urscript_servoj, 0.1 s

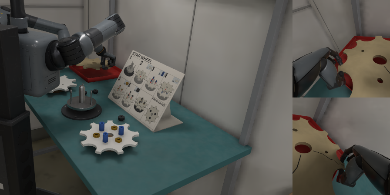R joints 103 42 -112 74 -108 62 -90, 686 -137 931, 5 -11 -99, 88 -47 10, 7, tips 16 29 107, 25 60 109, 6 45 64, -14 43 56. L joints 92 50 -97 75 -110 47 -95, 703 96 933, 10 -24 -97, -93 -36 0, 7, tips 16 -29 107, 25 -60 110, 6 -45 64, -14 -43 56. Torso joints 634. Base. Camera -940 -820 1539, 88 23 -41, 29 -95 9
servoj([1.8058, 0.7266, -1.9575, 1.2852, -1.8781, 1.0821, -1.5785]) # right
rq_move(237) # right
set_thumb([0.016, 0.029, 0.107]) # right
set_index([0.025, 0.060, 0.109]) # right
set_middle([0.006, 0.045, 0.064]) # right
set_ring([-0.014, 0.043, 0.056]) # right
servoj([1.6015, 0.8720, -1.6914, 1.3177, -1.9113, 0.8285, -1.6641]) # left
rq_move(236) # left
set_thumb([0.016, -0.029, 0.107]) # left
set_index([0.025, -0.060, 0.110]) # left
set_middle([0.006, -0.045, 0.064]) # left
set_ring([-0.014, -0.043, 0.056]) # left
set_torso([0.634])
set_base([0.000, 0.000, 0.0000])

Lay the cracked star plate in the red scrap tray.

servoj([1.7292, 0.6209, -1.9426, 1.0869, -1.8709, 1.0555, -1.6151]) # right
rq_move(255) # right
set_thumb([0.021, 0.049, 0.100]) # right
set_index([0.023, 0.038, 0.092]) # right
servoj([1.5223, 0.7592, -1.6600, 1.0769, -1.8369, 0.7239, -1.8632]) # left
rq_move(255) # left
set_thumb([0.020, -0.047, 0.100]) # left
set_index([0.023, -0.038, 0.092]) # left
set_ring([-0.013, -0.043, 0.056]) # left
set_base([0.000, 0.000, 0.0002])
